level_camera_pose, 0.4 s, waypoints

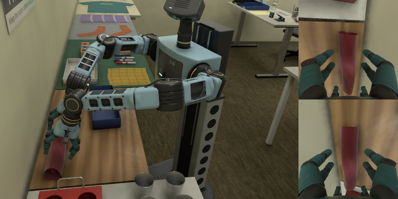R -315 675 902, -33 94 -5, 93 34 13, 76, tips 19 -46 131, 19 46 131, -19 46 132, -19 -46 131. L -288 677 767, -34 94 -5, -93 -35 -14, 69, tips 19 43 132, 19 -42 131, -19 -43 131, -19 42 131. Base. Camera 767, 3 50 86, 100 -6 0
R421669475467594495593534513076t500500500i500500500m500500500r500500500 L428669442466594495407465486069t500500500i500500500m500500500r500500500 B500500500

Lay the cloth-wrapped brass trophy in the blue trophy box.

R422669475470595496594530513076i500500499r500500499 L429670442469595496406469486070t500500499i500498500m500498500r500502500
